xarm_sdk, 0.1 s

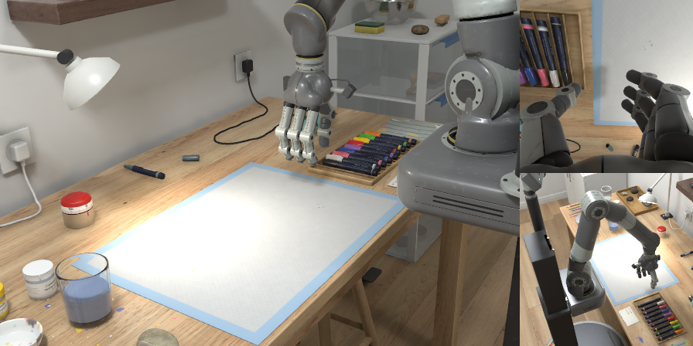R 435 -21 841, 0 0 -100, 0 100 0, 75, tips 0 -57 176, 30 42 178, 0 42 178, -30 42 178. Camera -237 1092 1344, 54 -74 -40, -82 -58 -4
arm.set_servo_cartesian([434.8, -20.5, 841.0, -179.8, 0.0, 179.9])
arm.set_gripper_position(420)
arm.move_thumb(0.0, -56.9, 176.0)
arm.move_index(30.3, 41.6, 178.1)
arm.move_middle(0.0, 41.6, 178.1)
arm.move_ring(-30.3, 41.6, 178.1)

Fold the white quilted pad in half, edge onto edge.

arm.set_servo_cartesian([422.5, -11.8, 820.9, -180.0, 0.0, 180.0])
arm.set_gripper_position(345)
arm.move_thumb(0.0, -45.9, 176.0)
arm.move_index(30.3, 37.6, 178.1)
arm.move_middle(0.0, 37.6, 178.1)
arm.move_ring(-30.3, 37.6, 178.1)
